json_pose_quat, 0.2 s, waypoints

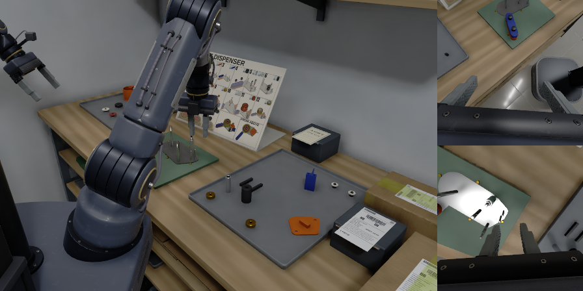R 470 -317 118, 0 0 -100, -25 -97 0, 32. L 538 172 225, -2 -57 -82, -100 4 0, 110. Base. Camera -522 -411 607, 88 3 -47, 3 -100 0
{"right": {"position": [0.470, -0.317, 0.118], "rotation": [0.000, -0.992, 0.125, -0.001], "gripper": 0.032}, "left": {"position": [0.538, 0.172, 0.225], "rotation": [0.217, 0.662, -0.686, 0.209], "gripper": 0.110}, "base": [0.000, 0.000, 0.000]}

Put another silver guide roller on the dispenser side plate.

{"right": {"position": [0.431, -0.338, 0.118], "rotation": [0.001, -0.991, 0.130, 0.002]}, "left": {"position": [0.538, 0.173, 0.225], "rotation": [0.215, 0.663, -0.686, 0.208]}, "base": [0.000, 0.000, 0.001]}
